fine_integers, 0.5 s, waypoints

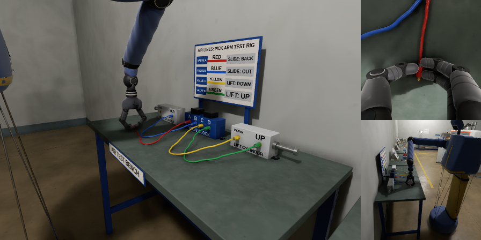R 660 -8 7, 0 0 -100, -98 18 0, 5, tips 0 -17 159, 15 8 161, -15 12 160. Base. Camera 201 -1026 336, 60 76 -25, 79 -62 0
65968,-812,662,-20122,24123,87,454,0,-1678,15892,1517,837,16096,-1517,1214,16031,0,0,0

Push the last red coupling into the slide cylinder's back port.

65957,-748,1937,-20068,24158,32,0,0,351,14592,1517,-858,14999,-1517,-500,15024,0,0,3
